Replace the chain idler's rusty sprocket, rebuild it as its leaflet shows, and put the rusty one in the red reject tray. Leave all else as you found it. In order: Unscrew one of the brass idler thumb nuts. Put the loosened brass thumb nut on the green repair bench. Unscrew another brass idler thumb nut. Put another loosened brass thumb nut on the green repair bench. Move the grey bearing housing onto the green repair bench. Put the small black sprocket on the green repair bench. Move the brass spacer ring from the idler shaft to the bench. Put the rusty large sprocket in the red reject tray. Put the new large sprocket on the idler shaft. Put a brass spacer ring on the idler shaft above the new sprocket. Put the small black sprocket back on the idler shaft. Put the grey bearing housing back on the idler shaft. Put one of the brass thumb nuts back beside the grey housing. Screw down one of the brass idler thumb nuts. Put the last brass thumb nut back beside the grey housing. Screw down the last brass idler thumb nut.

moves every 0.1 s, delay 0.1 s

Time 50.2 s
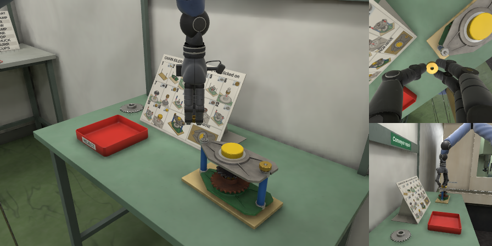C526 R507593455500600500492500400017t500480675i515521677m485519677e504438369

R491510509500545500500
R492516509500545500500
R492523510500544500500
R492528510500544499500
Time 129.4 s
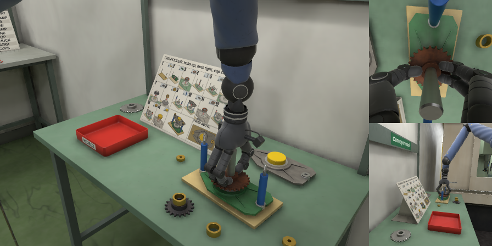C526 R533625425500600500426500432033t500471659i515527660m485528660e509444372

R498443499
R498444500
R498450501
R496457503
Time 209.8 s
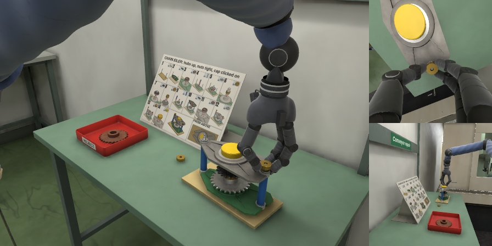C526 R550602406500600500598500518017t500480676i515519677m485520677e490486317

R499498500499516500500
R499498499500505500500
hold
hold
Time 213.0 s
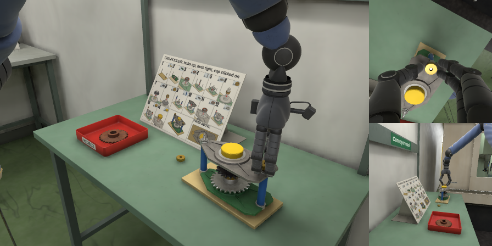C526 R550601406500600500469500405032t500472676i515527678m485527678e479444353

R498499501501449500500
R498498499500449500500
R498498498500449500500
R498499499500449500500
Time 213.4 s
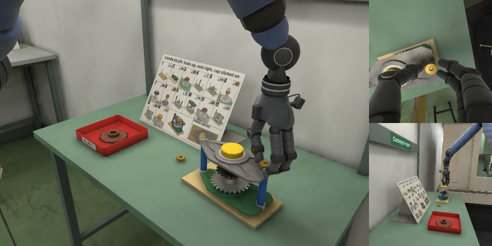C526 R550601406500600499544500410032t500472676i515527678m485527678e477438363

R498499499500457500500
R498498499501468500500
R499498499501482500500
R499498498500494500500
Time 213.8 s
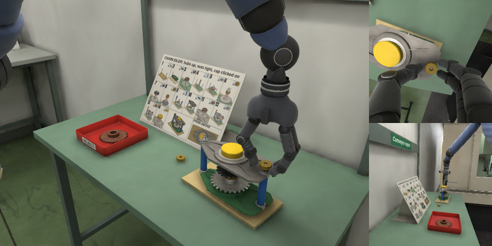C526 R550602406500600500586500449032t500472676i515527678m485527678e475434372

hold
hold
R498499500500502500500t500502500i500498500m500497500
R498499501500505500500t500511500i500489500m500488500
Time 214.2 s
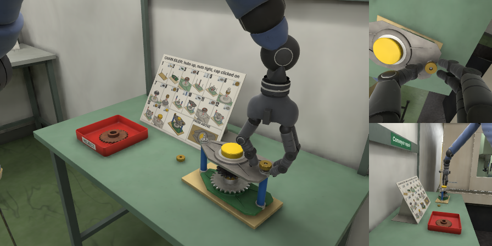C526 R550601405500600499587500451032t500472676i515527678m485527678e475434373

R498499501500511500500t500512500i500488500
R499499500500519500500t500503499i500497499m500497499
R499499500500532500500t500507496i500494497m500493496e509512481
R500499501500544500500t500515493i500489495m500487494
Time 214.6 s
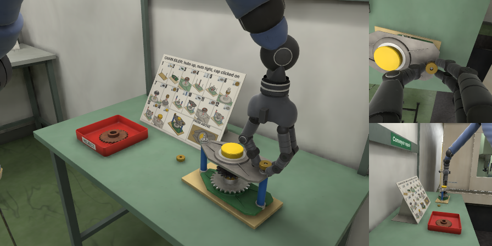C526 R550602406499600499574500433021t500478677i515521678m485521679e476435370

R501499501500550500500t500519491i500485494m500484493
R501498501500551499500t500518492m500485494
R501498500500551499500t500519492i500485495m500484494
R501498500500551500500
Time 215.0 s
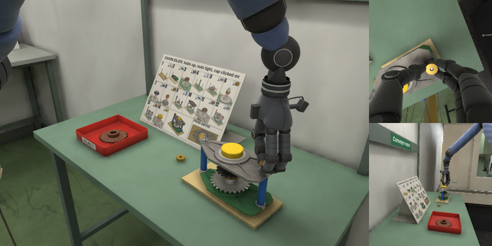C526 R550602406500600500508500400018t500479675i515520677m485520678e478440360

R501498500500551500500
R501498500500551500500
R501498499500551500500
R501498498499551500500
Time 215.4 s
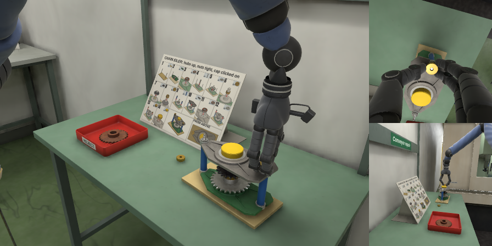C526 R550602406499600501436500423018t500480675i515520678m485520678e480446350

R501498498499551500500
R500498498500551500500
R500497498500550499500
R500498498499550500500
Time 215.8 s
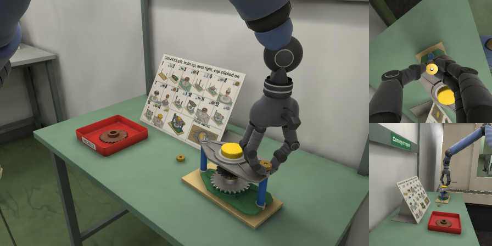C526 R551602406500600501401500489018t500480675i515520678m485520678e482453342

R499498498499549500500
R499497499500548500500
R499497499500549499500
R498497498500549500500
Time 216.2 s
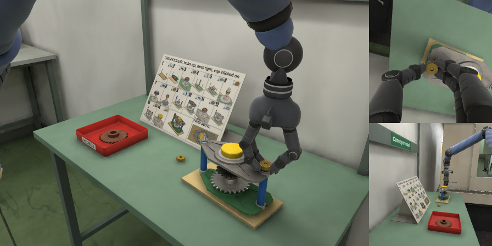C526 R551602405500600501419499559018t500480675i515520678m485520678e484460334

R498497499499548500500
R498497499499549500500
R498497499500549500500
R498498499500549500500
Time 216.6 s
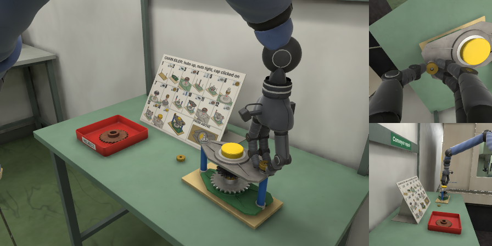C526 R550602405500600500480500598018t500480675i515520678m485520678e485467329

R498498499499549500500
R498498500499549500500
R498498500500549500500
R498498500500548500500
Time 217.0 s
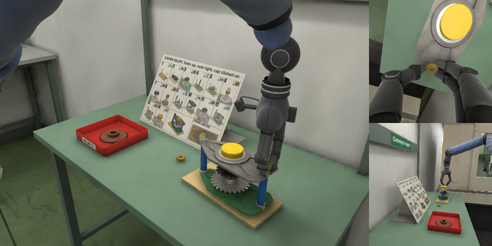C526 R550602405500600500551500586018t500480675i515520678m485520678e487473324

R498498500499548500500e509519495
R498498501499549500500
R499498501500546500500
R499498500500537500500
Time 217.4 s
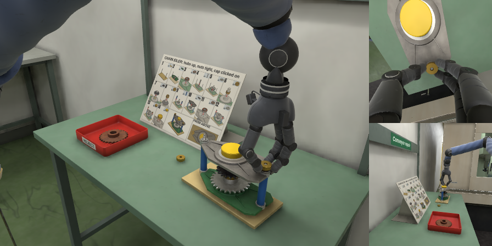C526 R550602405500600500596500530018t500480675i515520678m485520678e489480320

R499498500500526500500
R499498500500514500500t500518493i500484494
hold
hold
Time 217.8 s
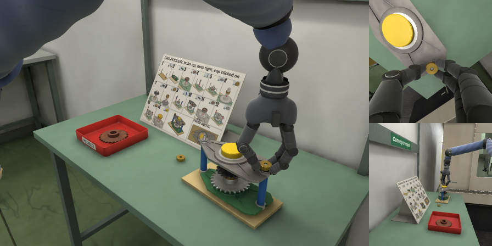C526 R550602405500600500600500497018t500480676i515520678m485520678e489484318

R499498500499497500500t500517493i500486494m500485495
R500498500499492500500t500508497i500494498m500493498
R500498499500482500500t500499500i500501500m500501500
R500498499500471500500t500499500i500502500m500502500
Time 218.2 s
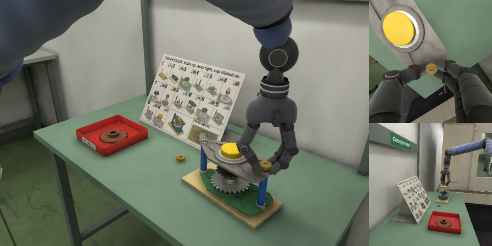C526 R550602405500600500600500505019t500478676i515520678m485520678e490483319

R500499499500460500500t500498500i500503500m500504500
R500499499500453500500t500497500i500504500m500504500
R500499500500451500500t500496500i500505500m500505500
R499498500500451500500t500496500
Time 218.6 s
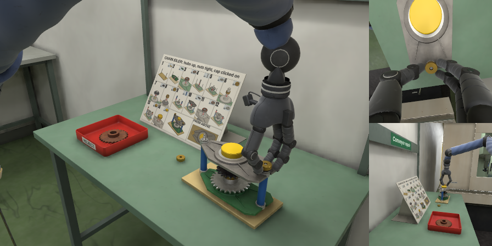C526 R550602405500600500579500562026t500475676i515524678m485524678e488478321

R499498500500451500500i500502500
R500498500500451500500t500499500
R500499500500451500500m500501500e500491510
R500499500500451500500
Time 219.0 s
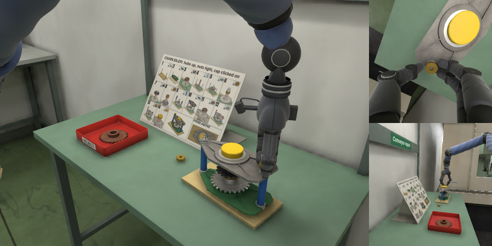C526 R551602405500600500516500599032t500472676i515527678m485526678e487471326

R499499500500451500500
R499498500500451500500
R499498501501451500500
R500498501501451500500
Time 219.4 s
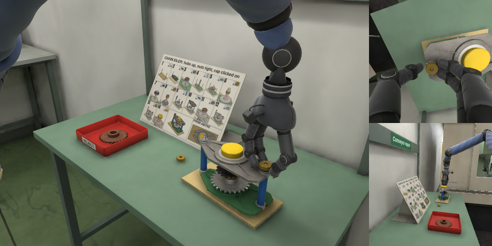C526 R550602405500600500445500584033t500472676i515527678m485527678e485465330

R500499501500451500500
R499499501500452500500
R499498501500451500500
R499498501501451499500
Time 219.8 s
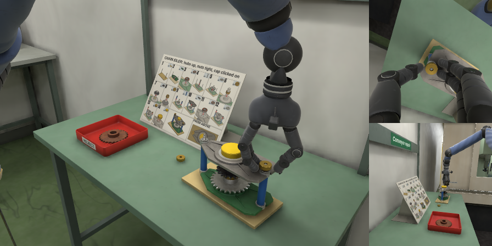C526 R550602405499600500403500525033t500472676i515527678m485527678e484458337

R499498501501451499500
R499498501500451500500
R499498501500452500500
R499499501501451500500
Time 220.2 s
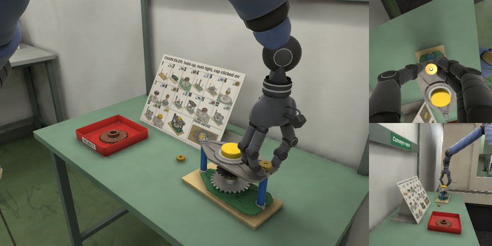C526 R550602406500600500412500452033t500472676i515527678m485527678e481451344

R499498500501450500500
R498498500500449500500
R498498501500449500500
R498499501501449500500
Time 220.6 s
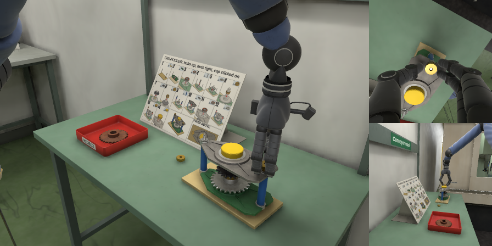C526 R550602406499600499469499405033t500472676i515527678m485527678e479445353

R498498500501449500500e500492517
R498498499501449500500
R498498499500449500500
R498499499500450500500
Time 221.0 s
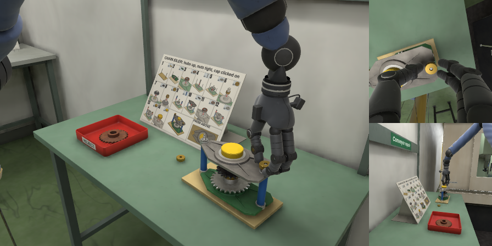C526 R550602406499600500545500411033t500472676i515527678m485527678e478439362

R498499499501457500500
R498499499501468500500
R499498498500482500500
R499498499
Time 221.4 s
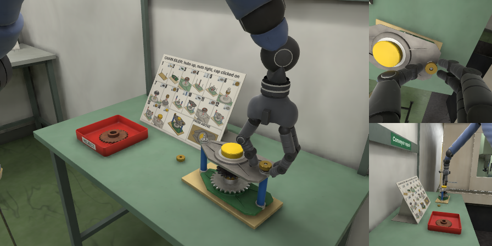C526 R550602406499600500586500449033t500472676i515527678m485527678e476435371

hold
hold
R498499500501502500500t500502500i500498500m500498500
R498499500500504500500t500510500i500489500m500489500
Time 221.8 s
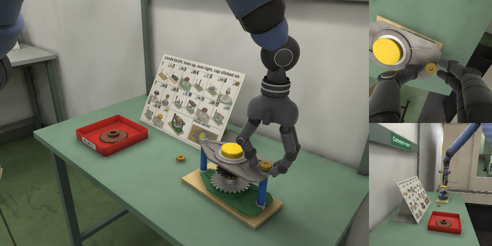C526 R550602406499600499587500451033t500472676i515527678m485527678e476435372

R498499500500510499500t500511500i500488500m500488500
R499498501500519499500t500502500i500498500m500498500
R500498501500533500500t500507496i500495497m500496497
R501499500500545500500t500515493i500488494m500489495
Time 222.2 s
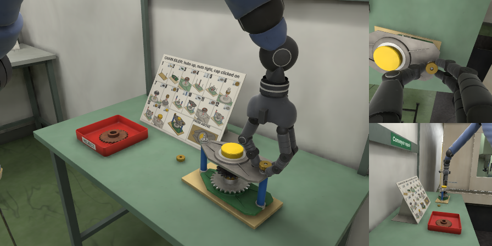C526 R550602406500600500574500433022t500477677i515521679m485522679e476435369

R501499500500550500500t500519492i500485494m500485494
R501498500500551500500
R501498500500551500500t500519492i500486495m500485495
R501498499500551500500
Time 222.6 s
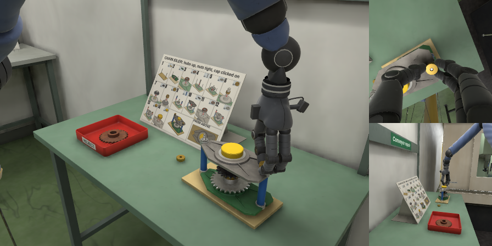C526 R550602406499600500509500400018t500479676i515519677m485520677e478440360

R501498499500552500500
R500498499499552500500
R500498499499551500500e510520480
R500498499499551499500
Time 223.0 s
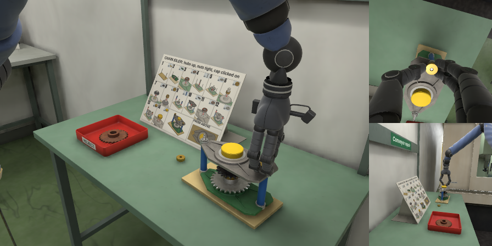C526 R550602406499600500436500423017t500479676i515519677m485520677e480447350

R500497499500551499500
R500497499500551500500
R500498499500550500500
R499498499499549500500
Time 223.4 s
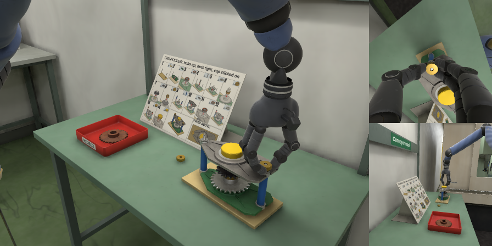C526 R551602406500600501401500489017t500480675i515519677m485520678e482454341

R499498498500549500500
R499498498500549500500
R498497498500549500500
R498497499499549500500
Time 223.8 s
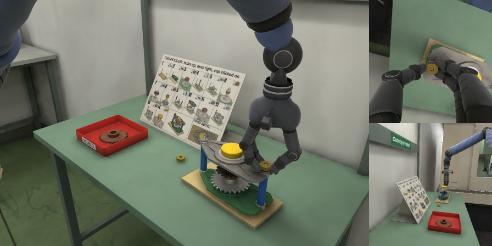C526 R551602405500600501419500559017t500480675i515519677m485520678e484461333

R498498499499549500500
R498498499500548500500
R498498499500549500500
R498498499499549500500m500483494
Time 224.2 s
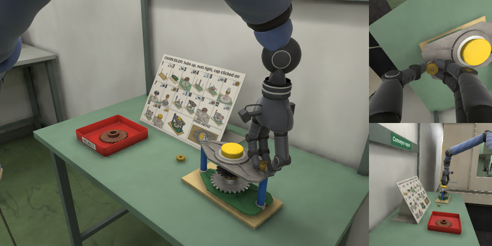C526 R550602405500600501480499598017t500480675i515519677m485521678e485467328

R499498500499548500500
R499498500500548500500
R498498500500549500500
R499498500500549500500
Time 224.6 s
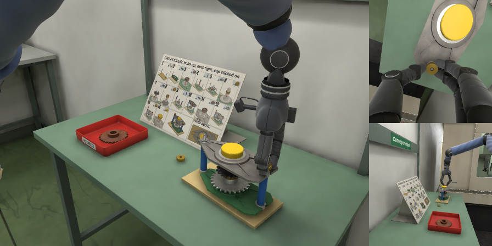C526 R550602405500600500551500586017t500480675i515519677m485520678e487474323

R499498500500549500500
R499498500499549500500
R499498500499546500500
R499498500500538500500e508516498
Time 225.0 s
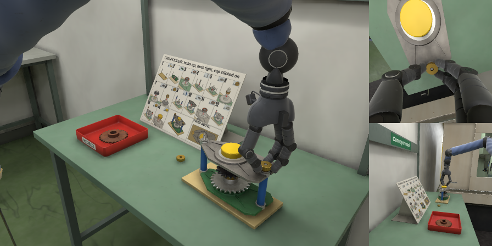C526 R550602405500600500595500530017t500480675i515519677m485520678e489480320

R499498500500527500500
R499498499500514500500
R499498499
hold
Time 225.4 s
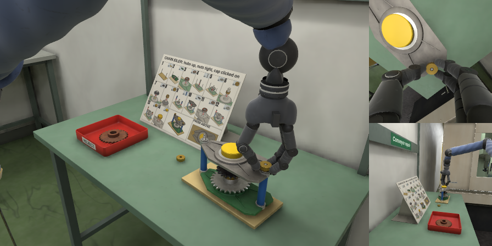C526 R550602406500600500600500497017t500480675i515519677m485520678e490485319

hold
R500498499500497500500t500512496i500491497m500489496
R500498499500492500500t500503499i500498499m500497499
R500499499500481500500t500499500i500501500m500501500
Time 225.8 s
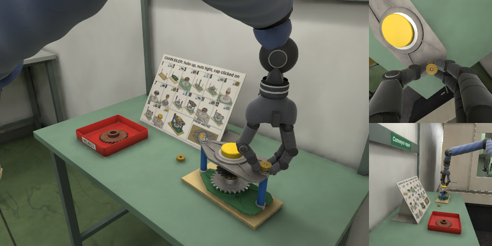C526 R550602406500600500600500500018t500479676i515519677m485520678e490485319

R500499499500471500500t500498499i500503500m500503500
R499499499500461500500t500498499i500504500m500504500
R499499499500454500500t500497499i500504500m500505500
R499499499500452500500
